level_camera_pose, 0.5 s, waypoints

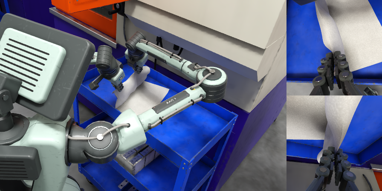R 34 612 1014, 9 82 57, -87 -21 44, 2. L -41 609 861, 18 83 54, 82 18 -55, 2. Camera 1450, 6 60 80, 100 -10 0
R508653504509582557413479544002 L490652465518583554582518445002

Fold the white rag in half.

R515657500509582557413479544000 L496656462524584549585506448000
